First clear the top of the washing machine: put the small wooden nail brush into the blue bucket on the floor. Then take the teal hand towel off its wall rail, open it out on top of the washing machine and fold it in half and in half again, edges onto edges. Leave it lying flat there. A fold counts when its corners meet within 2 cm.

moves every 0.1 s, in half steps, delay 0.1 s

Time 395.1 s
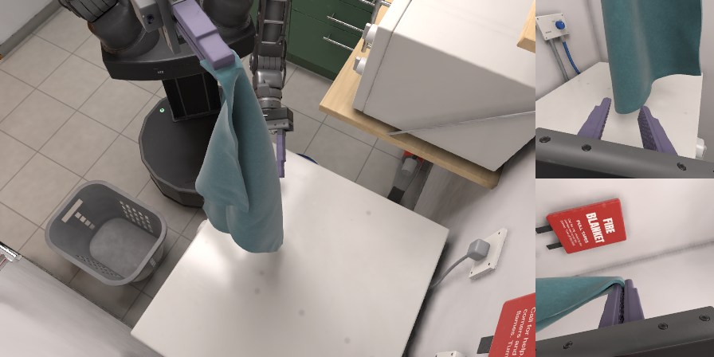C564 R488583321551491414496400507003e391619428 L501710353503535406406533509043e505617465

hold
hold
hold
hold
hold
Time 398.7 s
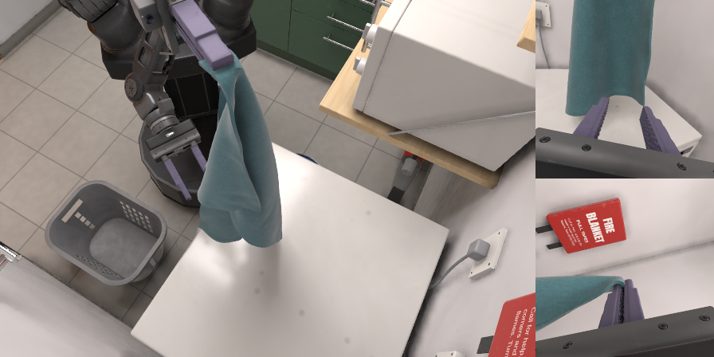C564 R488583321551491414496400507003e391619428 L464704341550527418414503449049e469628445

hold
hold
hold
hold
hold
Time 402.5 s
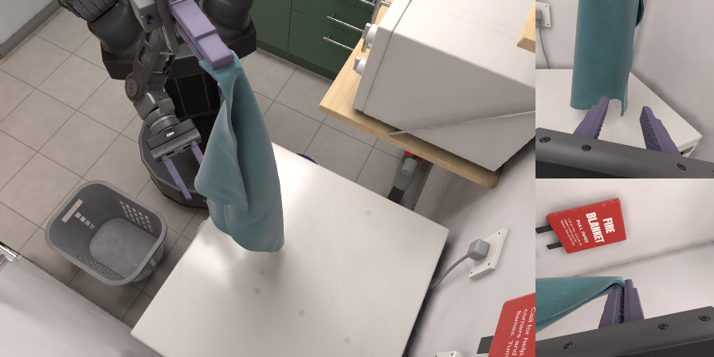C564 R488583321551491414496400507003e391619428 L465704341550527418414503449049e469627445

hold
hold
hold
L497496496500496500517
L494496491500490500500
L498500486500490500500
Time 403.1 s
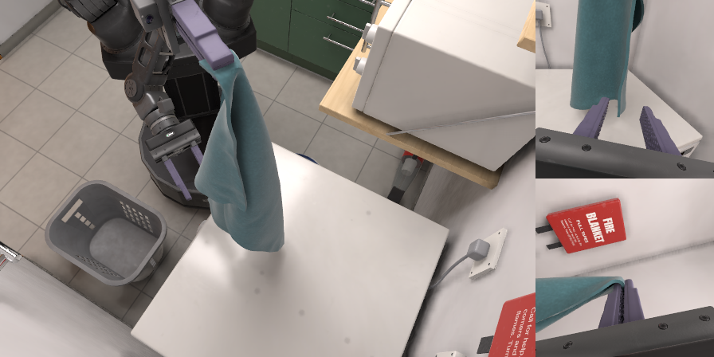C564 R488583321551491414496400507003e391619428 L464704340551527419415503448049e469628444

L503502483500494500500
L511504482500496500500
L515504479
L515506481
L515506481
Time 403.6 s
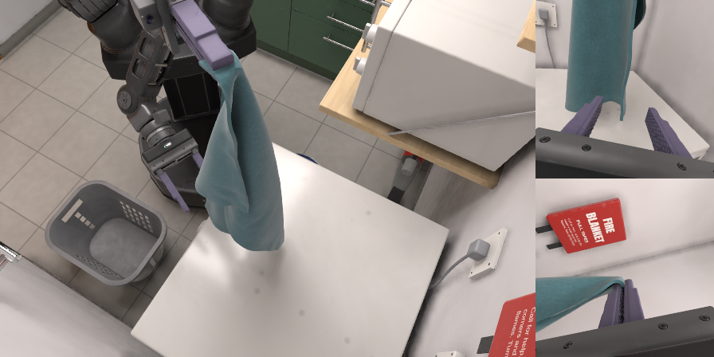C564 R488583321551491414496400507003e391619428 L466705335556528422418504442066e467632441

L512502486
L509502490
hold
hold
L500498502500500500460
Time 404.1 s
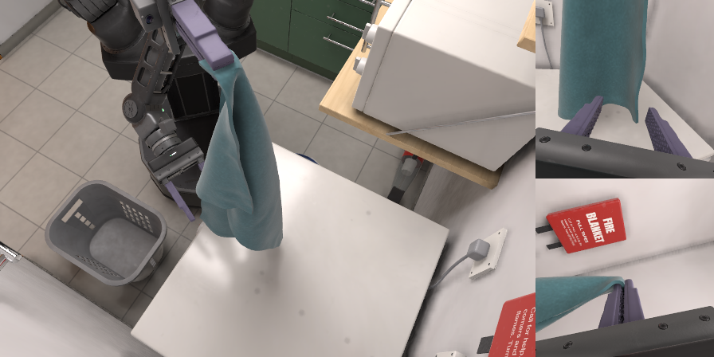C564 R488583321551491414496400507003e391619428 L469706331556528422418504443066e468634439

L500498502500500500460
L500498502500500500460
hold
L500498502498500500460
L500498502498500500465
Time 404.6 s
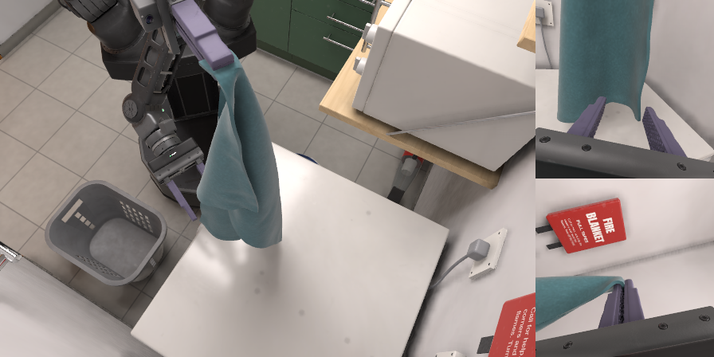C564 R488583321551491414496400507003e391619428 L469706331556528422418504443053e468634439

hold
hold
hold
hold
hold
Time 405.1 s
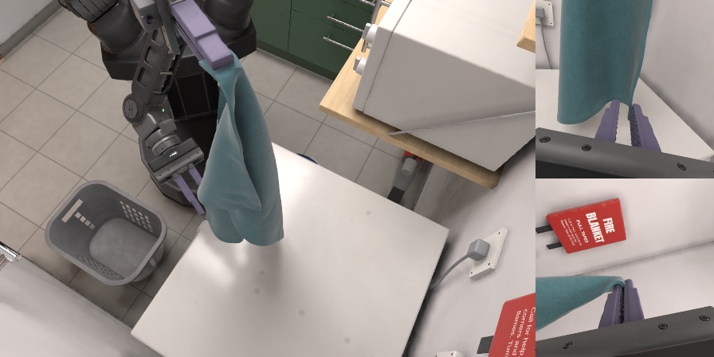C564 R488583321551491414496400507003e391619428 L469706331556527422418503443018e468634439

hold
hold
hold
hold
hold
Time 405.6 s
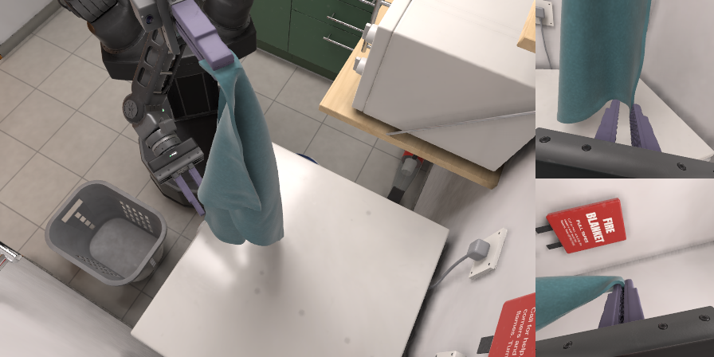C564 R488583321551491414496400507003e391619428 L469706331556527422418503443018e468634439

hold
hold
hold
hold
hold
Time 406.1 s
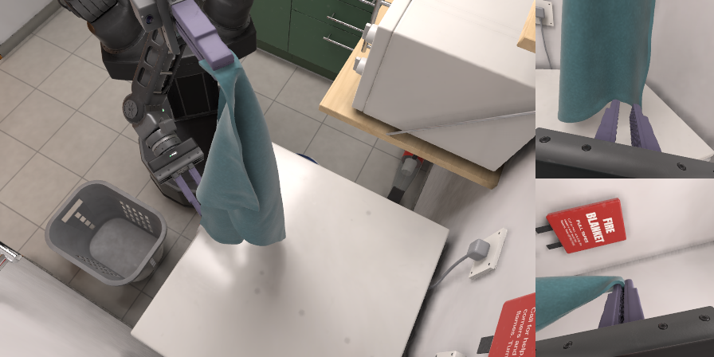C564 R488583321551491414496400507003e391619428 L469706331556527422418503443018e468634439

hold
hold
hold
hold
hold
hold
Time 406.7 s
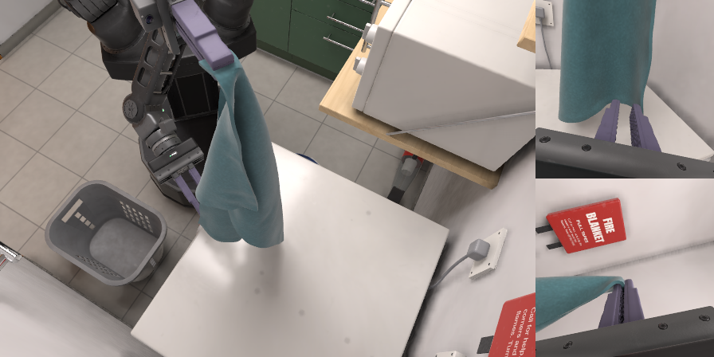C564 R488583321551491414496400507003e391619428 L469706331556527422418503443018e468634439

hold
hold
hold
hold
hold
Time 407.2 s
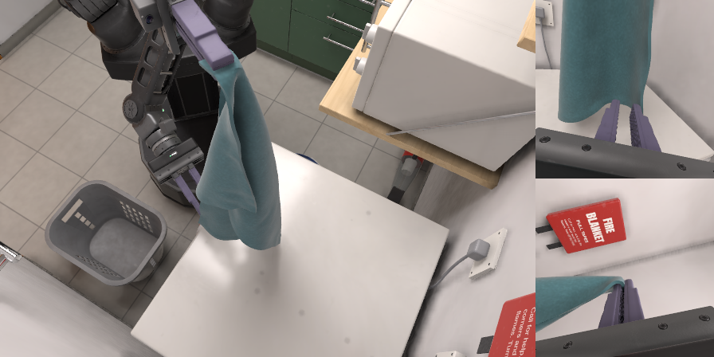C564 R488583321551491414496400507003e391619428 L469706331556527422418503443018e468634439

hold
hold
hold
hold
hold
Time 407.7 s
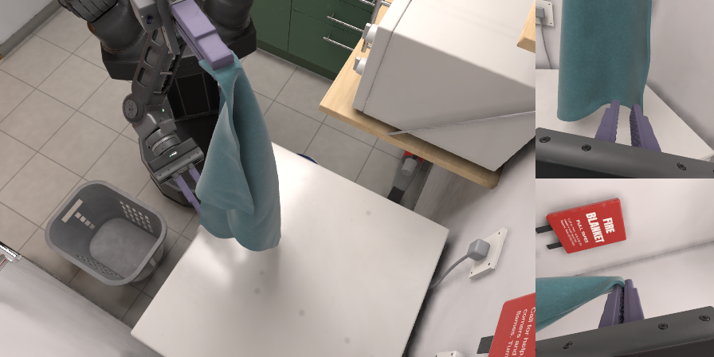C564 R488583321551491414496400507003e391619428 L469706331556527422418503443018e468634439

hold
hold
hold
hold
hold
